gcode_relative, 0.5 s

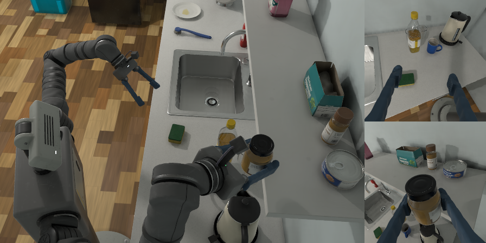R 562 -322 727, 85 32 -41, 36 -93 0, 55. L 422 297 328, 54 -54 -64, -71 -70 0, 100. Camera 276 -660 1338, 19 60 -78, 96 -26 3

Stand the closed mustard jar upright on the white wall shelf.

T1 G91 G1 X75.3 Y27.4 Z-11.9 A0.0 B0.0 C0.0 S45.1
